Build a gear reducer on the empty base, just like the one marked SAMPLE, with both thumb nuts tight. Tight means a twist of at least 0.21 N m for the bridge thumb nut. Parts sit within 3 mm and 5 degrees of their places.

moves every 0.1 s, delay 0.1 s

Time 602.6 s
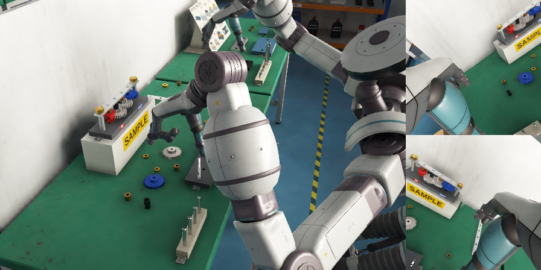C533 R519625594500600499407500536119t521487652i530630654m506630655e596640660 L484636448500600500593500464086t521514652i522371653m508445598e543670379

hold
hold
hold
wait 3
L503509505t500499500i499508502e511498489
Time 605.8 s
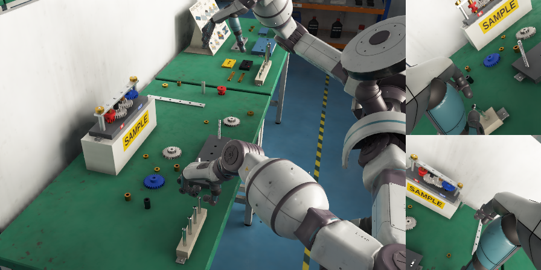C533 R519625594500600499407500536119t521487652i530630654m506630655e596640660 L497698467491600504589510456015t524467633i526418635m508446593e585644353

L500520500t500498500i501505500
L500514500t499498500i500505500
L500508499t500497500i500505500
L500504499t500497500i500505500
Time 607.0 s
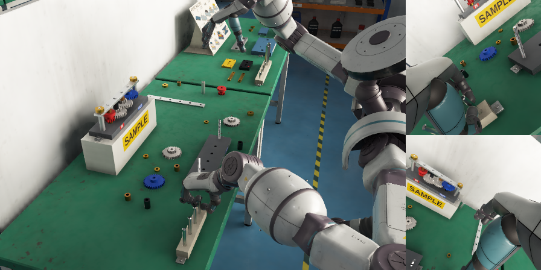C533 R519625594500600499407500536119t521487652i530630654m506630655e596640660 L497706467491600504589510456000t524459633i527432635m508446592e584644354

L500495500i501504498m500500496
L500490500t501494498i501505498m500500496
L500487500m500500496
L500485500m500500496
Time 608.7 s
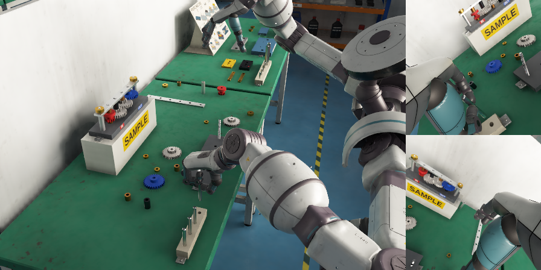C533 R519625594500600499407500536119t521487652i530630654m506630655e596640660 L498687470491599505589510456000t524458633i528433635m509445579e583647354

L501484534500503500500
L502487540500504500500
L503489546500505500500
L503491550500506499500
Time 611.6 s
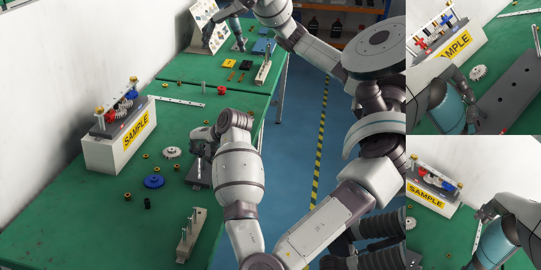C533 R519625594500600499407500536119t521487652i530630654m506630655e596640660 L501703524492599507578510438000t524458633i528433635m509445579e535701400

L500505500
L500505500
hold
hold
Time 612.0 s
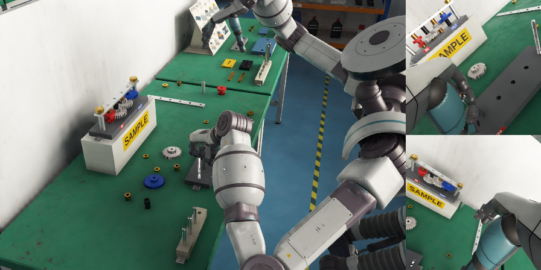C533 R519625594500600499407500536119t521487652i530630654m506630655e596640660 L501705524492599507578510439000t524458633i528433635m509445579e536702399

hold
L500501500t501496499
Lt500499499i500502499
Lt500501500i500499500
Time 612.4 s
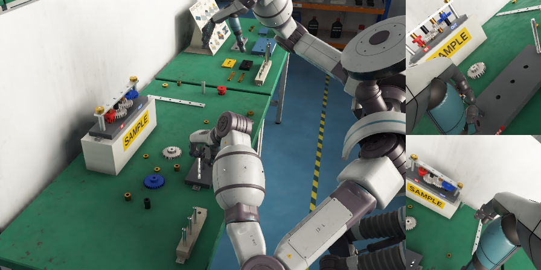C533 R519625594500600499407500536119t521487652i530630654m506630655e596640660 L501706524492599507578510439000t524458633i528433635m509445579e536703399

L500498500
L501493500t500501500i500499500
L501486500i500499500
L500476500t501503500i500497500
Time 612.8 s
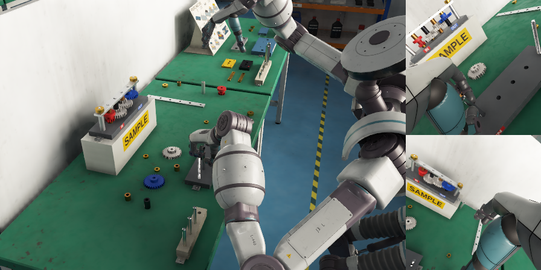C533 R519625594500600499407500536119t521487652i530630654m506630655e596640660 L501703524493599508578511438002t524460633i528431636m509445579e535702400

L499468496t500507501i499491499m500501504
L498467480500498500500t500509500i498488500m500500507
L496473462499495500500t500510500i498487500m500499509
L495483450500493500500t500508501i498490500m500500508
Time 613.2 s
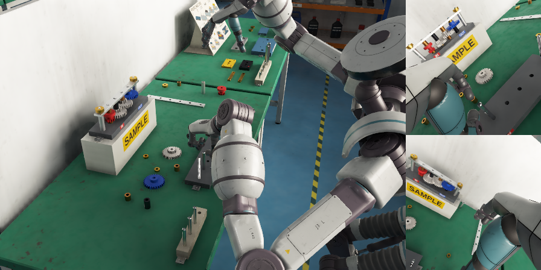C533 R519625595500600499407500536119t521487652i530630654m506630655e596640660 L500691517492599507580511441016t524468633i526419635m509445585e535695396

L495491445500492499500t500504500m500500506e533475450
L495497444500491499500t500501500m500501505e540472447
L495498444499491500500t500498499i500499500e544467449
L495500445499491500500e550461448
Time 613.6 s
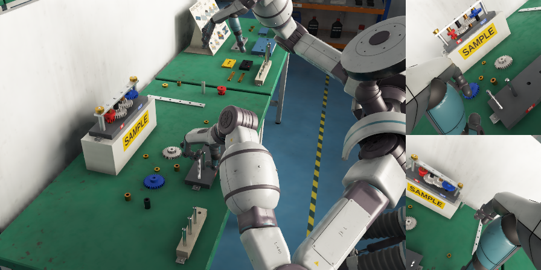C533 R519625594500600499407500536119t521487652i530630654m506630655e596640660 L498689494492599506586510451022t524472633i525413635m509446592e550684376

L495500445499491500500t500499500
L496501449500491500500
L496501455500493500500
L496502459500494500500e553429472
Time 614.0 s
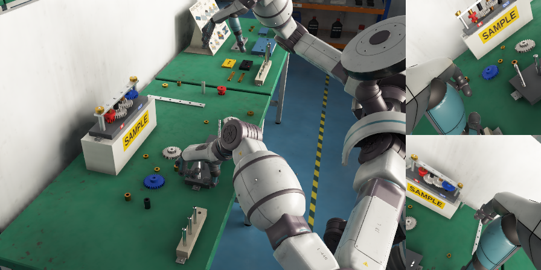C533 R519625594500600499407500536119t521487652i530630654m506630655e596640660 L496689474491600504592510461021t524471633i525413635m509446593e572662358

L496503460500494500500
L496504464500495500500
L497506472500496500500
L498507481
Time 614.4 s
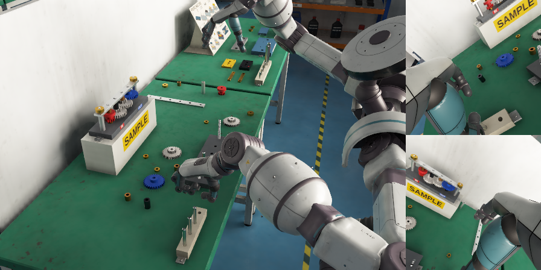C533 R519625595500600499407500536119t521487652i530630654m506630655e596640660 L495691461491600503594509467021t524471633i525413635m509446593e586643353

L498507489
L499505494500499500500
hold
hold
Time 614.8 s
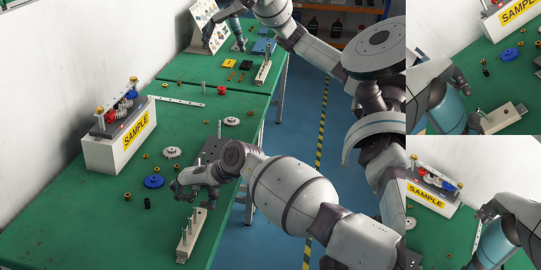C533 R519625594500600499407500536119t521487652i530630654m506630655e596640660 L494693456491600503595509469021t524471633i525413635m509446593e592636352

hold
L500508501t500497500i500503500
L500517500t500495500i501505500
L500524500
L500524499i501505500
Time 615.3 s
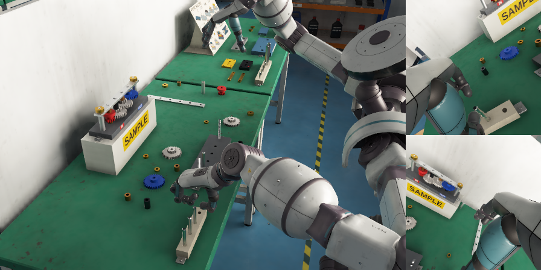C533 R519625594500600499407500536119t521487652i530630654m506630655e596640660 L494696457491600503595510469018t524469633i525415635m509446593e591636352

L500521500i500505500
L500517500t500499500i500505500
L500511500t500498500i500505500
L500506500t500497500i501505500
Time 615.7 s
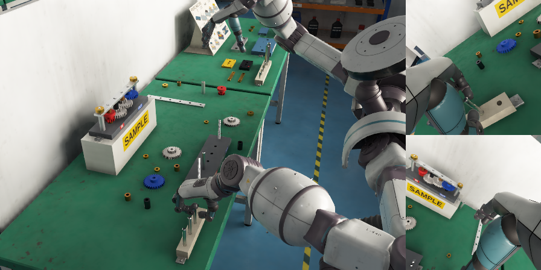C533 R519625594500600499407500536119t521487652i530630654m506630655e596640660 L494705457491600503595509469012t524466633i526421635m509446593e590637353

Lt500496500i501505500
Lt500496500i501505500
Li500505500
Lt500496500i500505500
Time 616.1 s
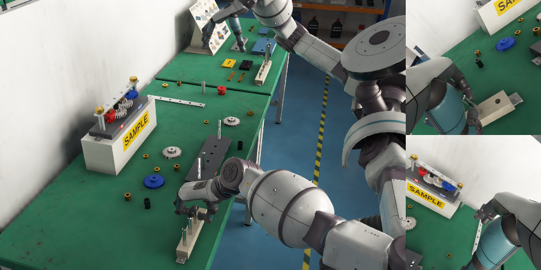C533 R519625594500600499407500536119t521487652i530630654m506630655e596640660 L494706457491600503595509469004t524461634i527428635m509446593e590637353

Lt500496500i501505500
Lt500495500i501505500
Lt500499499i500501499
Lt500497498i500502498m500500498
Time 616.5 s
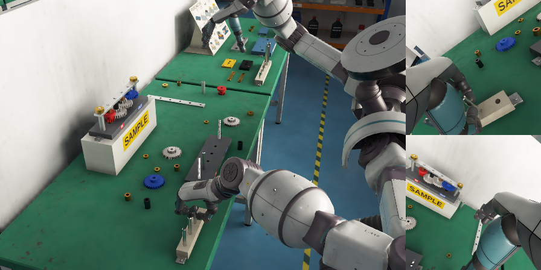C533 R519625594500600499407500536119t521487652i530630654m506630655e596640660 L494706457491600503595510469000t524459634i528432636m509446593e590637353

L500498500t501495497i501504497m500501496
L500493500i501505497
L500488500t501494498i501506498m500500496
L500486500m500500496
L500484500i501506498m500500496
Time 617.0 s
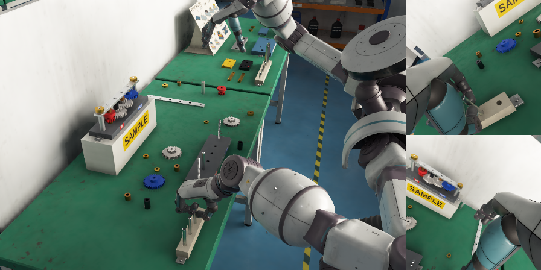C533 R519625594500600499407500536119t521487652i530630654m506630655e596640660 L494704457491600503595510469000t524458633i528432635m509446588e591637353

L500483500m500500496
L500485500m500500496
L500488500
L500492500m500500496
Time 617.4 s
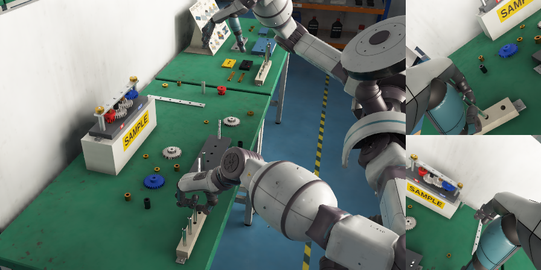C533 R519625594500600499407500536119t521487652i530630654m506630655e596640660 L494698457491600503595510469000t524458633i528433636m509446583e591636353

L500497500
hold
Lm500498499
hold
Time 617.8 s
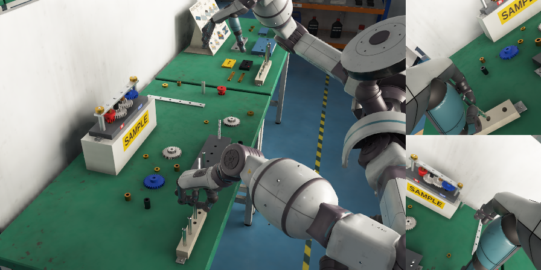C533 R519625594500600499407500536119t521487652i530630654m506630655e596640660 L494696457491600503595510469000t524458633i528433636m509445579e592635353

L500495501
L501487504500501500500
L502479512500502500500
L503475522500504500500e478529502
L504478529500505500500
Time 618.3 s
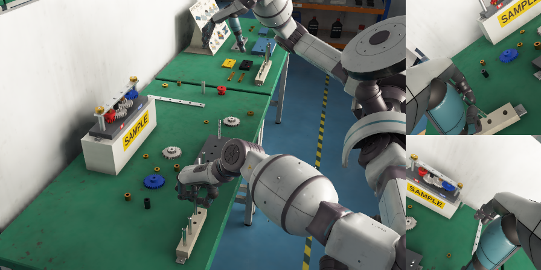C533 R519625594500600499407500536119t521487652i530630654m506630655e596640660 L494691458491600503594510468000t524458633i528433636m509444579e590637353

L504483532500506500500
L504488532500505500500
L504489534500506499500
L505491536500507499500
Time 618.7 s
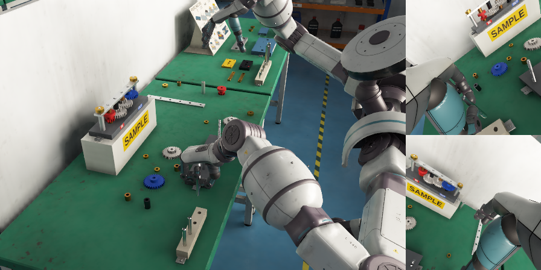C533 R519625594500600500407500536119t521487652i530630654m506630655e596640660 L496684471491599504591510461000t524458633i528433636m509444579e576656356

L505492540500508499500e447554539
L505493544499508500500
L506493547499509500500
L507494548499510500500
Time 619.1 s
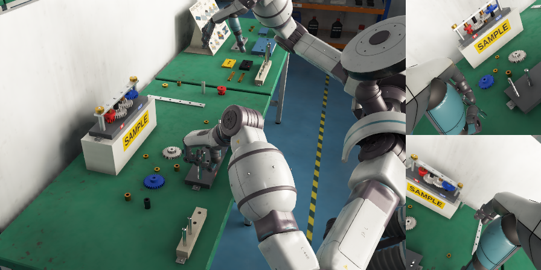C533 R519625594500600500407500536119t521487652i530630654m506630655e596640660 L498680486492600506587510452000t524458633i528433636m509444579e555679371

L506495548500510500500
L506496548500509500500
L506498548500509500500
L506500548500509500500
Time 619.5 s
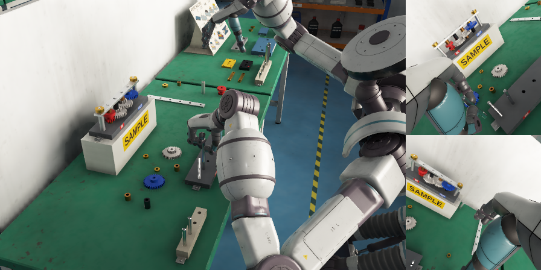C533 R519625594500600500407500536119t521487652i530630654m506630655e596640660 L501678508493600506579509439000t524458633i528433636m509444579e534689395

L506504547501509500500
L506509546501509500500
L506516542501508500500
L505527536500506500500e493515523
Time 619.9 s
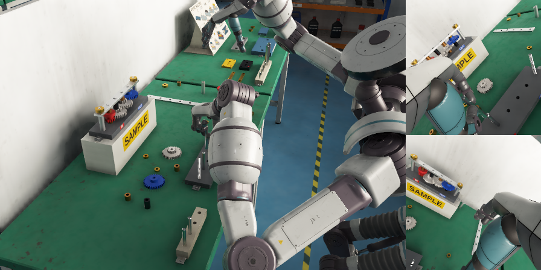C533 R519625595500600500407500536119t521487652i530630654m506630655e596640660 L503680527494600507571509430000t524458633i528433636m509444579e525694411

L503534526500504500500
L502535514500503500500
L501532504501502500500
L500526500
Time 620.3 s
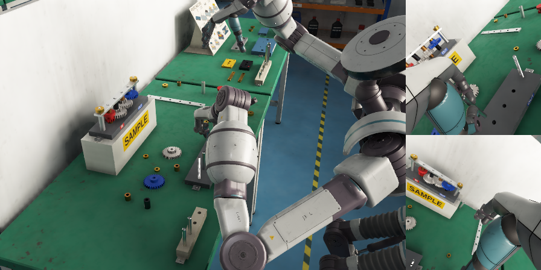C533 R519625595500600499407500536119t521487652i530630654m506630655e596640660 L505691536494600507567509426000t524458633i528433636m509444579e525699415

L500518499
L500511500
L500507500
hold
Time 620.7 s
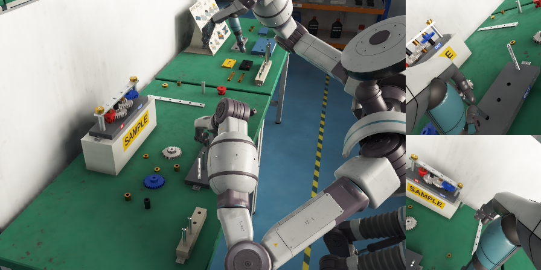C533 R519625594500600499407500536119t521487652i530630654m506630655e596640660 L505699536494600508566509426000t524458633i528433636m509444579e529704412

hold
hold
L499502500
L498504500
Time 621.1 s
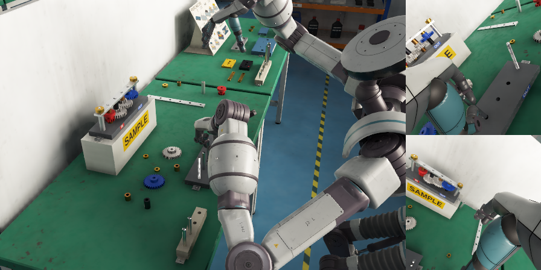C533 R519625594500600499407500536119t521487652i530630654m506630655e596640660 L505700536494600508566510426000t524458633i528433636m509444579e529704411

L498505500
L500504500
L501504500
L501505500
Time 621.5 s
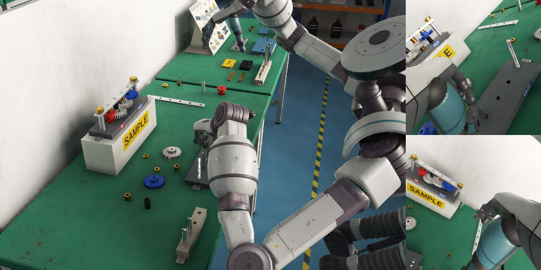C533 R519625594500600499407500536119t521487652i530630654m506630655e596640660 L504702536494600508566510426000t524458633i528433636m509444579e530705411

L500506500
L500506500
L500506500
L500505500
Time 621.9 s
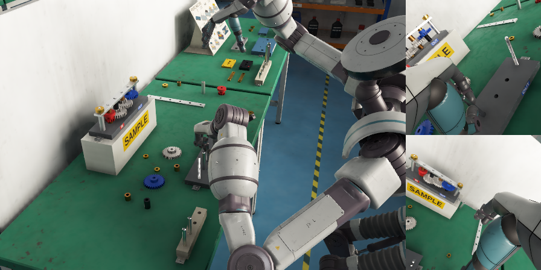C533 R519625594500600499407500536119t521487652i530630654m506630655e596640660 L504704536494600508566509426000t524458633i528433636m509444579e530706410

hold
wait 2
L500501500t501497499i501503498
Lt500501500i500501500
Li500499500
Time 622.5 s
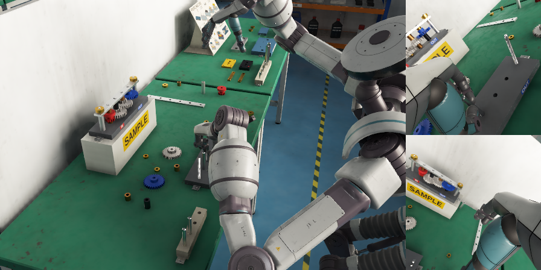C533 R519625594500600499407500536119t521487652i530630654m506630655e596640660 L504705536494600508566510426000t524458633i528433636m509444579e531706410

L500499500t500501500
L500494500i500499500
L500487500t500501500i500499500
L500475499t500505500i499494499m500500501
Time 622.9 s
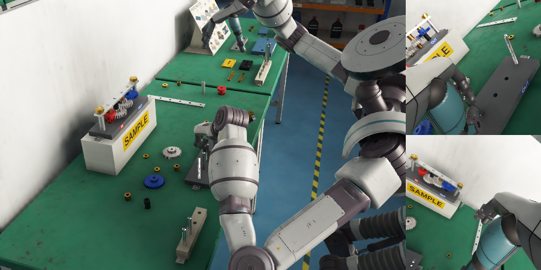C533 R519625594500600499407500536119t521487652i530630654m506630655e596640660 L504705536494600508566509426002t524460634i528431636m509444579e531706410

L499467496t500509499i498487498m500501506
L497467480500497500500t500510501i498486499m500502509
L495474462500495500500t500510501i498488500m500502509
L493484448500493500500t500506500i499493500m500500507e521480453
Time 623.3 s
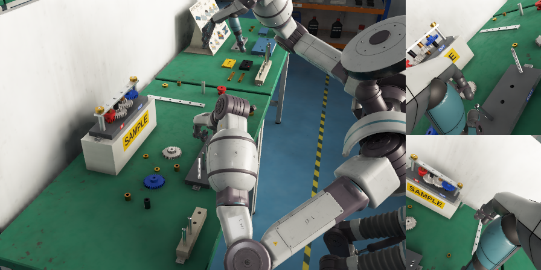C533 R519625595500600499407500536119t521487652i530630654m506630655e596640660 L504694533494600508567510427015t524467633i526420635m509445584e528701411

L492491444500492500500t500502499m500500505
L492496444500490499500t500499499
L492498445500490499500t500498500m500500502
L491499445500490500500
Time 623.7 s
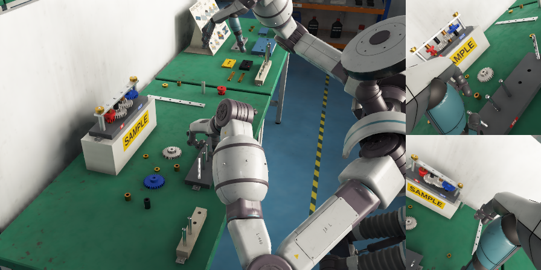C533 R519625594500600499407500536119t521487652i530630654m506630655e596640660 L501689512493599507575510435023t524472633i525413635m509446592e538693391

L492500445499490500500
L492500444499489500500
L492501445499489500500e552449451
L492500450500490501500
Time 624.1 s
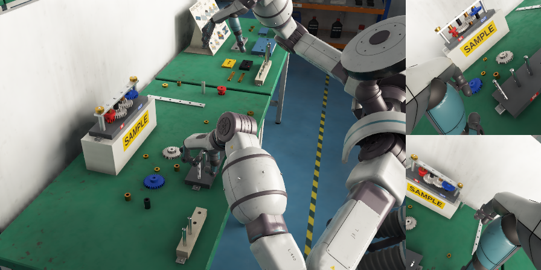C533 R519625594500600499407500536119t521487652i530630654m506630655e596640660 L497689490492600506584510446022t524471634i525413635m509446593e556682371

L494499456500492501500
L494500458500493500500e550427474
L493501455500492500500e551430481
L492501452500492500500e551438486
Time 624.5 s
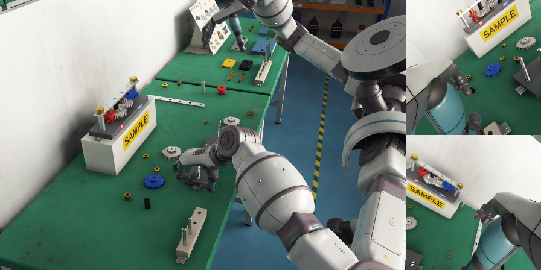C533 R519625594500600499407500536119t521487652i530630654m506630655e596640660 L494689471491600504590510457021t524471634i525413635m509446593e577655356

L493503454500493500500e544450492
L494504459500494500500
L496506469500496500500
L497507478500497500500
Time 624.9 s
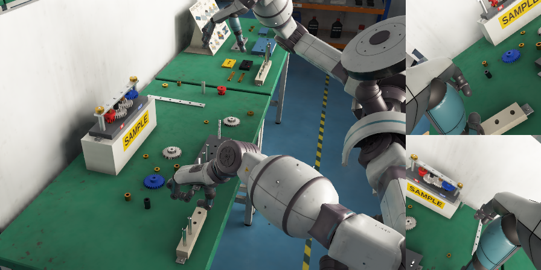C533 R519625594500600499407500536119t521487652i530630654m506630655e596640660 L491691451491600503594509467021t524471634i525413635m509446593e597632352

L498507488
L498506494
L499504498
hold
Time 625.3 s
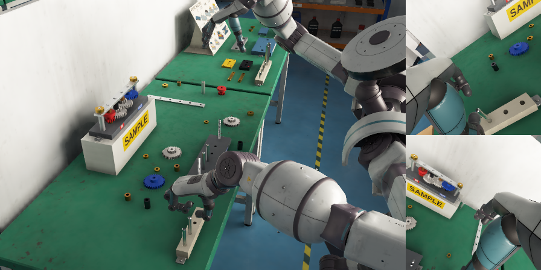C533 R519625594500600499407500536119t521487652i530630654m506630655e596640660 L491693446491600503594509468021t524471634i525413635m509446593e599630352

hold
L500501500
L500508500t500497500i500503501
L500516500t500495500i500504501
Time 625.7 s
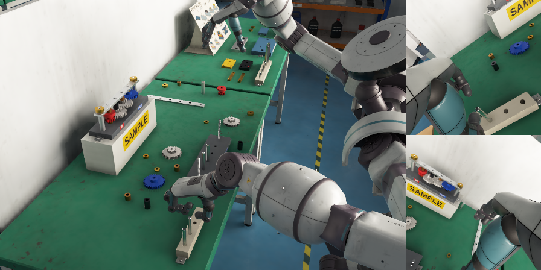C533 R519625594500600499407500536119t521487652i530630654m506630655e596640660 L491694446491600503594510468021t524471634i525413635m509446593e599630352

L500523500i500505501
L500524500500499501500i501505500
L500521500t500498500i501506500
L500516500i501506500
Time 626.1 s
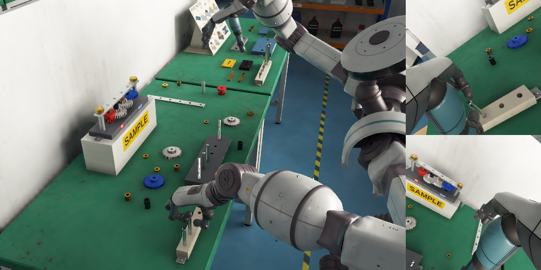C533 R519625594500600499407500536119t521487652i530630654m506630655e596640660 L491702446491599503595510469014t524466634i526419636m509446593e598630352

L500511500t500498500i501506500
L500506500t500497500i501506500
L500502500t500496500i500506500
Li500506500
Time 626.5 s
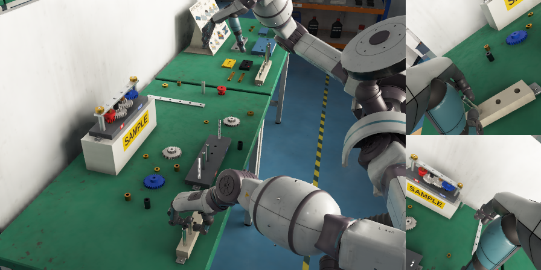C533 R519625594500600499407500536119t521487652i530630654m506630655e596640660 L491706446490599503595510469007t524463634i527427636m509446593e597631352

Lt500496500i501506500
Lt500496500i501506500
Lt500495499
Lt500499499i500501499
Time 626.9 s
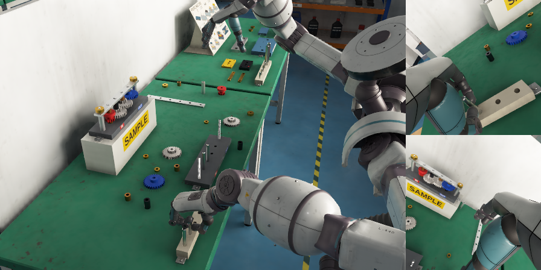C533 R519625594500600499407500536119t521487652i530630654m506630655e596640660 L491706446490599503595510469000t524459634i528433637m509446593e597631352

Lt500497498i500503497m500500498
Lt501495497i501505496m500501496
L500497500
L500493500t501494498i501506498m500500496
L500488500m500500496
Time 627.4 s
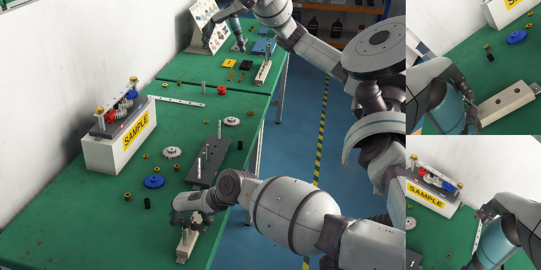C533 R519625594500600499407500536119t521487652i530630654m506630655e596640660 L491706446490599503595510469000t524459633i528433635m509447589e597631352

L500486500m500500496
L500484500i501506497m500500496
L500483500
L500484500m500500496
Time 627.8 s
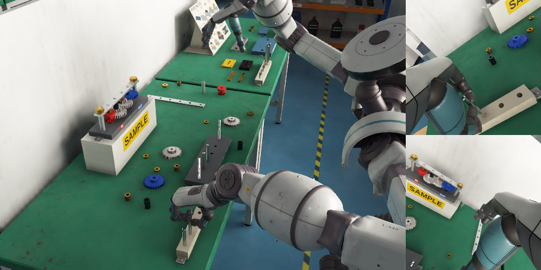C533 R519625594500600499407500536119t521487652i530630654m506630655e596640660 L491701446490599503595510469000t524459633i528434636m509446585e598630352

L501488500e501502500
L500493500m500499497e501503499
hold
hold
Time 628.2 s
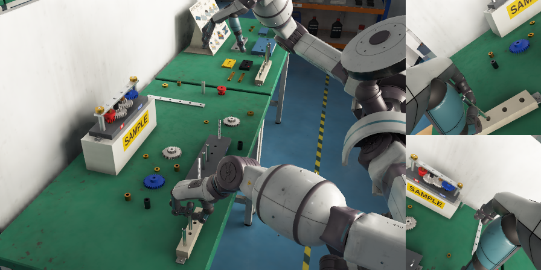C533 R519625594500600499407500536119t521487652i530630654m506630655e596640660 L491696446490599503595510469000t524459633i528434636m509446581e599630352

Lm500499498
hold
Le500495501
Le500487504
Le502480505
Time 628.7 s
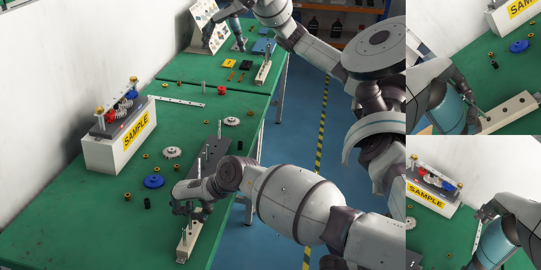C533 R519625594500600500407500536119t521487652i530630654m506630655e596640660 L490696446490599503595510469000t524459633i528434636m509444578e599628352

Le501478507
Le501476508
Le501474509
Le501473510
